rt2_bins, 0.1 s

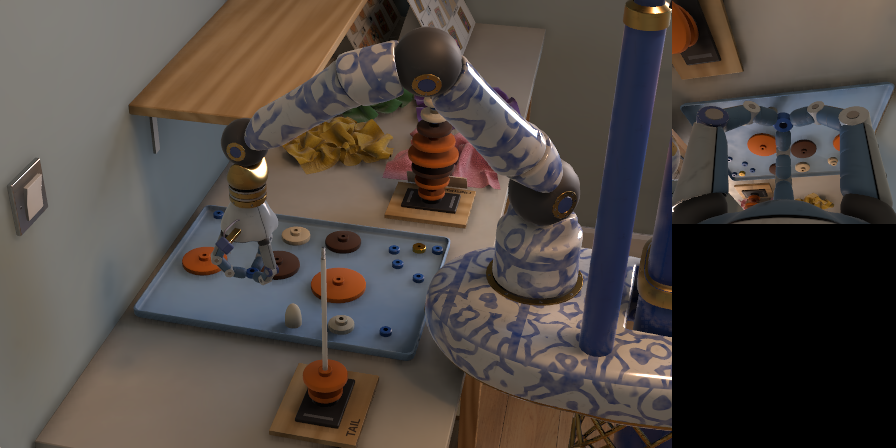R 504 155 157, 0 1 -100, 84 -54 0, 16, tips 0 -17 132, 14 8 131, -14 7 131. Base. Camera -99 1492 1184, 27 -80 -54, -95 -32 -1

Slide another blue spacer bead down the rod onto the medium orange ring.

0 122 134 140 128 128 120 252 128 128 128 128 128 128 128 128 128 128 128 128
